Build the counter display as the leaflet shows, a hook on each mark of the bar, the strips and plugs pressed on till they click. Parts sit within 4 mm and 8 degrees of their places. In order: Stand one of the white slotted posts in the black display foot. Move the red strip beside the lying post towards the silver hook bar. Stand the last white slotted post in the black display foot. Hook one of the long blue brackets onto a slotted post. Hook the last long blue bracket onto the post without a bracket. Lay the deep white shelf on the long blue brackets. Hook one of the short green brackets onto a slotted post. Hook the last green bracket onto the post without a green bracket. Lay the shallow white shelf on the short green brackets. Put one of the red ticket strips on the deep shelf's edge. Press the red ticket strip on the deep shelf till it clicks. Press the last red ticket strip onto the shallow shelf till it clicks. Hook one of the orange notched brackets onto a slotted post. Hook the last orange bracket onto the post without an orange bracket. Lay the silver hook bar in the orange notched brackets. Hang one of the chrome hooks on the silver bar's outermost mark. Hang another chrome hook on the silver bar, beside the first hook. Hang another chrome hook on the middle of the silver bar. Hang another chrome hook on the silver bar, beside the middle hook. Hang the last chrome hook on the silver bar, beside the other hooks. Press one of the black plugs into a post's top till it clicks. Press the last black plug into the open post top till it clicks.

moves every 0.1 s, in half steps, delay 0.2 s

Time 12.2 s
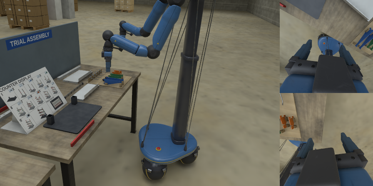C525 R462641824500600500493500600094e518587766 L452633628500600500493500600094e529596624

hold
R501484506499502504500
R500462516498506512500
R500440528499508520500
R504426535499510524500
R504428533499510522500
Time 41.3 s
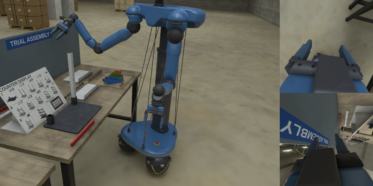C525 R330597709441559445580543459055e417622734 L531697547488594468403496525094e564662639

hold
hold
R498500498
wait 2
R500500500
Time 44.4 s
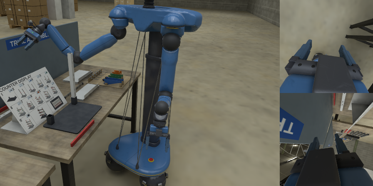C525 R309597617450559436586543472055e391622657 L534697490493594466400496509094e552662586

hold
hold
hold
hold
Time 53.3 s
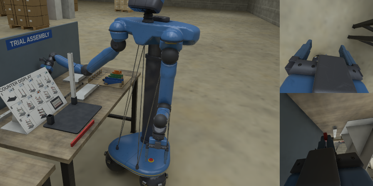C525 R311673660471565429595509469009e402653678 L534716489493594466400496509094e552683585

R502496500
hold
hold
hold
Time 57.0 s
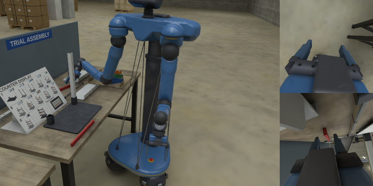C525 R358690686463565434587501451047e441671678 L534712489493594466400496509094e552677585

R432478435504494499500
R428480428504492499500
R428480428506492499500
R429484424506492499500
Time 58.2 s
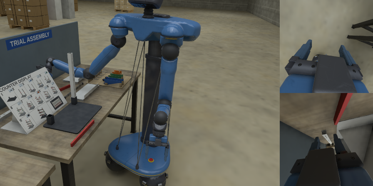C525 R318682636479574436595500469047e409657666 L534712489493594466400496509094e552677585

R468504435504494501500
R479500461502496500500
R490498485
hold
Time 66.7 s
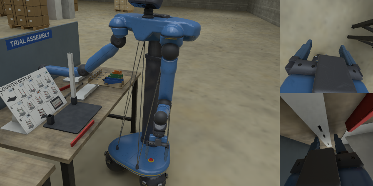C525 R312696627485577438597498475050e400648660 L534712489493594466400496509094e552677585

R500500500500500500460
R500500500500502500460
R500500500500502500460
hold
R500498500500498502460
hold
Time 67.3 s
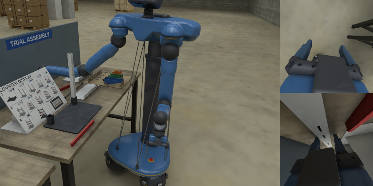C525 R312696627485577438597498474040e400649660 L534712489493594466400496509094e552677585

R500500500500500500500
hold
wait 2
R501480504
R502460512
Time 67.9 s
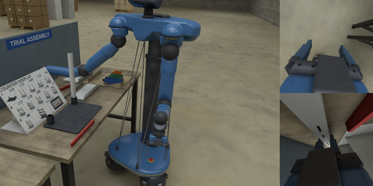C525 R312696627485577438597499475025e400649660 L534712489493594466400496509094e552677585

R506440531
R512428548
R516418550
R513410542
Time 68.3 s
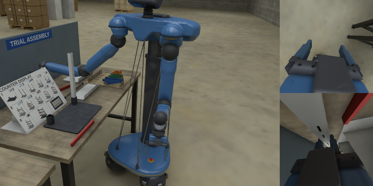C525 R313687631485577438597498474025e401649662 L534712489493594466400496509094e552677585

R505404525
R499404510
R500420502
R500442500
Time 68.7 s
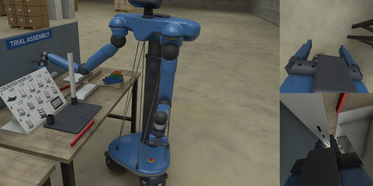C525 R315668639485577437597498474025e400648666 L534712489493594466400496509094e552677585

R502468500
hold
hold
R500496502
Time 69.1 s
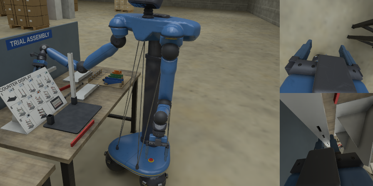C525 R315659638485576437597498475025e396644666 L534712489493594466400496509094e552677585

hold
R502488502e498492500 L502492500e500494500
R502478500e500482500 L502482500e500482500
R502466500e500468500 L500470500e500468500
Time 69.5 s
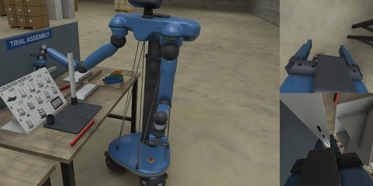C525 R315659639485576437597498475025e396644666 L534712489493594466400496509094e552677585

R502454500e498458500 L500458500e500460500
R502446502e496454499 L502450500e500458498
R502444502e496454501 L502448500e500458498
R502450500e498456500 L500454500e500458498
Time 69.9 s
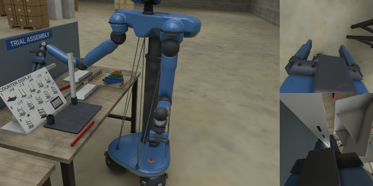C525 R315651639485576437597498475025e396638666 L534704489493594466400496509094e552671585

R502454500e498458500 L500458500e500458500
R502456500e498458500 L502460500e500460500
R502454502e498458500 L502460500e500460500
R502458502e500458500 L502462500e500460500
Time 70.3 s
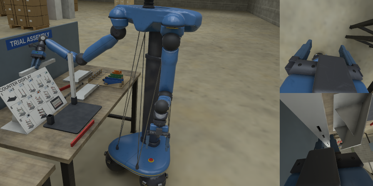C525 R315641639485576437597498475025e396628666 L534694489493594466400496509094e552662585

R502458500e500458500 L502462500e500460500
R502456500e498458500 L502460500e500460500
R502456500e498458500 L500460500e500460500
R502456502e500458500 L500460500e500460500
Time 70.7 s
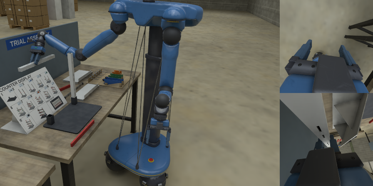C525 R315632639485576437597498475025e396619666 L534685489493594466400496509094e552653585

R502454502e498458500 L502460500e500460500
R502456500e500458500 L502460500e500460500
R502462500e502460500 L502466500e500460502
R502474500e502468500 L502478500e501464504
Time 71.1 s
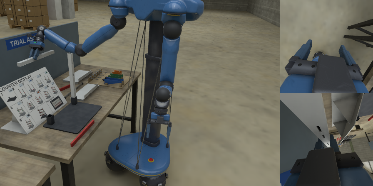C525 R314623639485576437597498475025e396610666 L534676489493594466400496509094e552644585

R502486502 L502488500e500480502
L500496500
hold
hold
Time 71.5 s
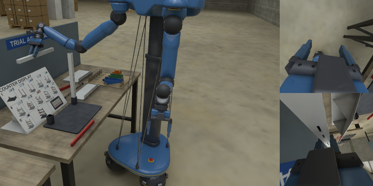C525 R315619639485576437597498475025e396604666 L534672489493594466400496509094e552637585

hold
hold
B501505496
R502494500 B503515487
B506526477
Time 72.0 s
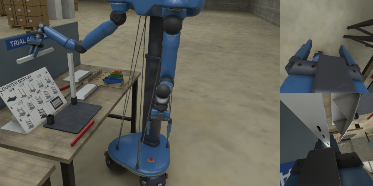C525 R314619639485576437597498475025e396604666 L534672489493594466400496509094e552637585

B509537468
B512547460
B514554454
B515559449
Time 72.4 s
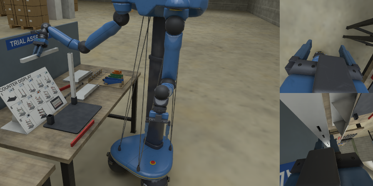C525 R321619645481576438595498469025e405604666 L530672481491594466401496515094e555637575

B516561447
B516561446
B515558448
B514554453
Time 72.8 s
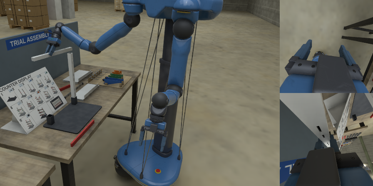C525 R341619653472576442589498454025e426604663 L522672461486594468405496530094e561637550

B512547459
B509538467
B506527476
R499500506500500498500 B504516486
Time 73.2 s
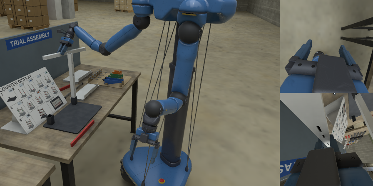C525 R359618660463576447581499442025e445604657 L511672443481594471410496543094e562637526

hold
hold
hold
hold
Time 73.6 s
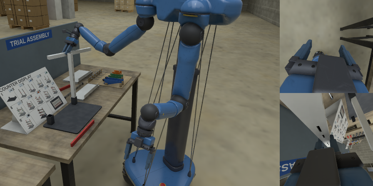C525 R365619661461577449578498438025e451604655 L507672437480594472412496548094e562637518

hold
hold
hold
hold
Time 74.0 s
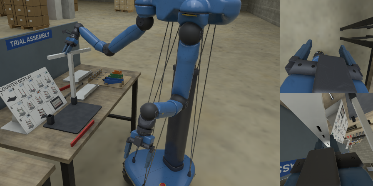C525 R365619662461577448578498438025e451604655 L506672438480594472412496548094e562637518

hold
R489494472504496501500
R479490441508494503500
R470490416513490506500
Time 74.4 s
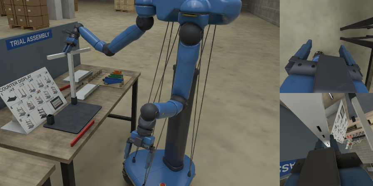C525 R365619661462577449579498438025e451604653 L506672438480594472412496548094e562637518

R470492405515486508500
R472494400517482508500
R478500402521480509500
R484504405523476509500
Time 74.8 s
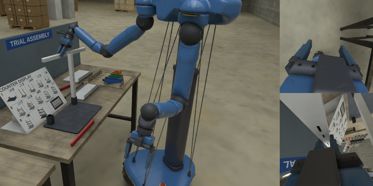C525 R359618645462579452583506444025e448605646 L507672438480594472412496548094e562637518

R490506408525476509500
R495510413525476509500
R499512415525476509500
R503514426525476507500
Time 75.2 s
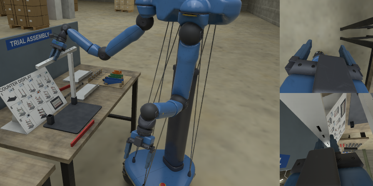C525 R355620624464584460590520462025e445606633 L506672438480594472412496548094e562637518

R508518435525476507500
R516520441523474507500
R521520444523474507500
R523520448525476507500
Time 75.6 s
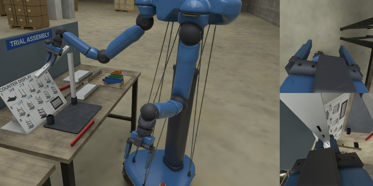C525 R355624608466589470594531484025e446608622 L506672437480594472412496548094e562637518

R524520451525476507500
R526518453525474507500
R528516457525474507500
R529516459523474507500
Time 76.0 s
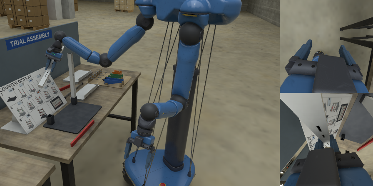C525 R359630596466592480593536509025e450612613 L507672438480594472412496548094e562637518

R533514460523474507500
R535514462523474507500
R539514463523476507500
R541516463525474507500
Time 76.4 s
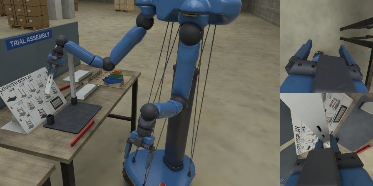C525 R365634587464593490586537534025e456617607 L506672438480594472412496548094e562637518

R543516463525474507500
R545512465523474507500
R544508467523474507500
R546506470524474505500
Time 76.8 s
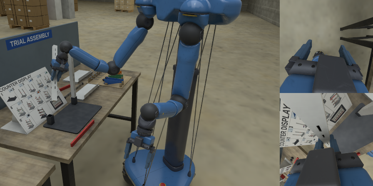C525 R374638578460592500575533557025e464622602 L507672438480594472412496548094e562637518

R550506470524474505500
R552506468523474507500
R552504468521474507500
R553502466521472507500
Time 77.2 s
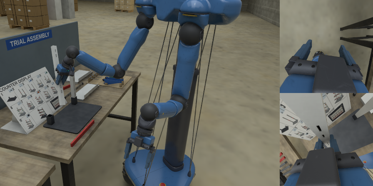C525 R384641572455589508560524576025e473626599 L507672438480594472412496548094e562637518

R555502467523472507500
R557500465523474507500
R555498467521476507500
R546496472518480504500
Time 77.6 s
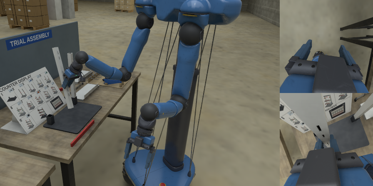C525 R395642564448585513542512590025e483630598 L507672438480594472412496548094e562637518

R533496480512484504500
R517496490506492503500
hold
hold
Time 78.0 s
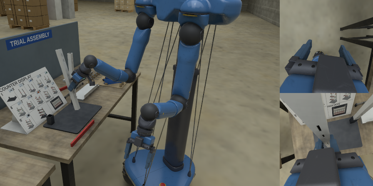C525 R405642558443581516527500596025e490632597 L507672437480594472412496548094e562637518

R474496497496500501500
R448496493491500505500
R427494491487502506500
R415494489485502506500
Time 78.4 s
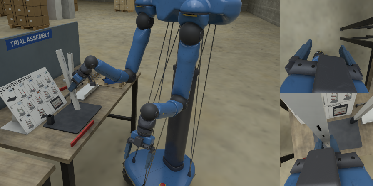C525 R403642557442580515526501597025e489632597 L507672438480594472412496548094e562637518

R409496488485500506500
R409496486485500508500
R413498487485502508500
R425502490487502506500
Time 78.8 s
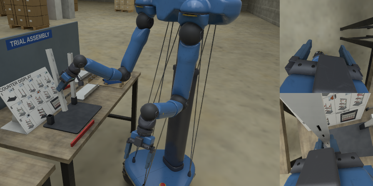C525 R383643555440580506527513596025e477626594 L506672438480594472412496548094e562637518

R450514494491500505500
R478522497496500503500
R496520499
R502512502
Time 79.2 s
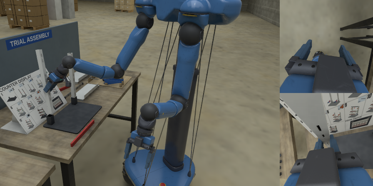C525 R369645553438578500527521594025e471623593 L506672437480594472412496548094e562637518

R499506504
R497502506
R495498509
R494498513
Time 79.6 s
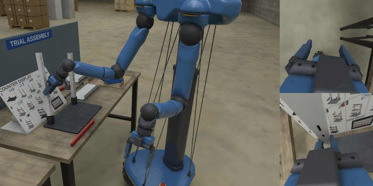C525 R368649553437578500527522594025e471624593 L507672438480594472412496548094e562637518

R494496513
R496496512504500502500
R504494501513500508500
R513492490523502511500
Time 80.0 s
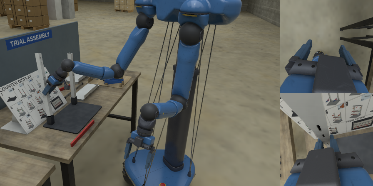C525 R366650555437578498527524593025e470624595 L507672437480594472412496548094e562637518

R518494482527500511500
R519496480525500511500
R518498482523500511500
R518500482521500509500
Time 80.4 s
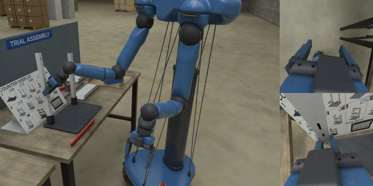C525 R368649552432573506526516595025e473624592 L507672437480594472412496548094e562637518

R516502484519500506500
R514506486516500504500
R514510488512500502500
R511510489510500501500
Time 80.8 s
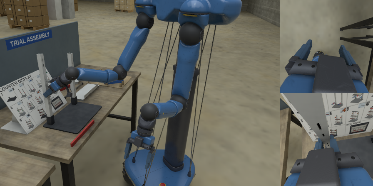C525 R371649547426566515525506597025e475624588 L507672437480594472412496548094e562637518

R509510495
R506506499
R504502501
hold
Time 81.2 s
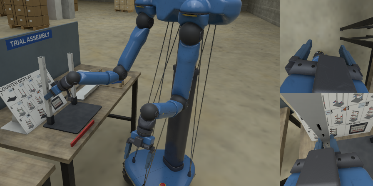C525 R372651545425563519525501597025e476623586 L506672437480594472412496548094e562637518

hold
R504512501
R504528501
R504532501
